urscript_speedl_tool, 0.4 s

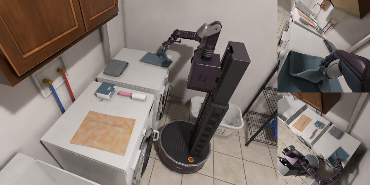R 249 725 1382, -18 98 -9, -87 -20 -45, 0, tips 10 40 101, 19 48 106, 2 51 106, -11 43 103, -23 44 92. Camera 1672, 0 67 74, 100 0 0

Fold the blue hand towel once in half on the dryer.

speedl(in_tool([0.035, 0.182, 0.006, 0.07, 0.06, -0.29]), a=5)
rq_move(255)
set_thumb([0.000, 0.000, 0.000])
set_index([0.000, 0.000, 0.000])
set_middle([0.000, 0.000, 0.000])
set_ring([0.000, 0.000, 0.000])
set_little([0.000, -0.004, 0.000])
